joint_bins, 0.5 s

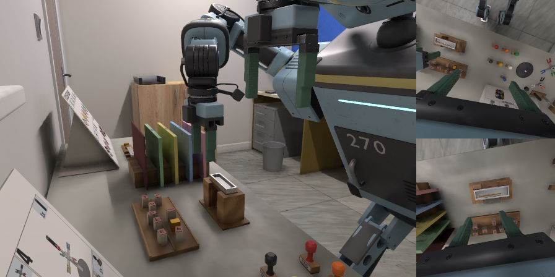R joints -9 137 44 120 115 -67 58, 444 -235 156, 0 0 -100, 0 100 0, 60. L joints 141 9 -72 91 -71 110 -92, 432 -7 313, 0 0 -100, 0 100 0, 110. Torso joints 311. Base. Camera 735 349 365, -45 -86 -26, -89 46 -1

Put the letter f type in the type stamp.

70 143 165 79 108 116 129 89 128 128 128 128 128 128 128 255 128 128 128 128
